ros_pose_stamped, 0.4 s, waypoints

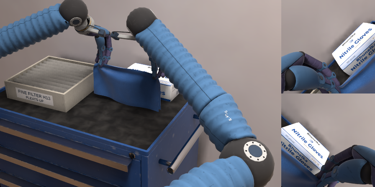R 864 -101 1099, 7 0 -100, 100 -4 7, 0, tips 14 31 144, 23 44 142, 5 43 142, -10 42 138. L 872 109 1099, 7 0 -100, -100 3 -7, 0, tips 14 -30 144, 24 -43 142, 6 -43 142, -10 -42 138. Camera -191 -600 1639, 78 41 -47, 46 -89 -1
right_pose: {position: {x: 0.8637, y: -0.1006, z: 1.0992}, orientation: {x: 0.721, y: 0.692, z: 0.027, w: 0.026}}
right_gripper: {position: 0.0000}
right_thumb: {thumb_x: 0.0144, thumb_y: 0.0306, thumb_z: 0.1444}
right_index: {index_x: 0.0233, index_y: 0.0438, index_z: 0.1418}
right_middle: {middle_x: 0.0054, middle_y: 0.0430, middle_z: 0.1424}
right_ring: {ring_x: -0.0103, ring_y: 0.0421, ring_z: 0.1376}
left_pose: {position: {x: 0.8720, y: 0.1092, z: 1.0994}, orientation: {x: -0.695, y: 0.718, z: -0.025, w: 0.025}}
left_gripper: {position: 0.0000}
left_thumb: {thumb_x: 0.0143, thumb_y: -0.0296, thumb_z: 0.1444}
left_index: {index_x: 0.0236, index_y: -0.0425, index_z: 0.1422}
left_middle: {middle_x: 0.0061, middle_y: -0.0430, middle_z: 0.1422}
left_ring: {ring_x: -0.0102, ring_y: -0.0421, ring_z: 0.1376}

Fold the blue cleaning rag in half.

right_pose: {position: {x: 0.8553, y: -0.1005, z: 1.0943}, orientation: {x: 0.721, y: 0.692, z: 0.033, w: 0.031}}
right_thumb: {thumb_x: 0.0159, thumb_y: 0.0464, thumb_z: 0.1432}
right_index: {index_x: 0.0209, index_y: 0.0366, index_z: 0.1384}
right_middle: {middle_x: 0.0053, middle_y: 0.0379, middle_z: 0.1399}
right_ring: {ring_x: -0.0103, ring_y: 0.0426, ring_z: 0.1376}
left_pose: {position: {x: 0.8636, y: 0.1094, z: 1.0943}, orientation: {x: -0.695, y: 0.718, z: -0.030, w: 0.031}}
left_gripper: {position: 0.0001}
left_thumb: {thumb_x: 0.0159, thumb_y: -0.0466, thumb_z: 0.1432}
left_index: {index_x: 0.0208, index_y: -0.0345, index_z: 0.1382}
left_middle: {middle_x: 0.0061, middle_y: -0.0380, middle_z: 0.1397}
left_ring: {ring_x: -0.0102, ring_y: -0.0427, ring_z: 0.1376}
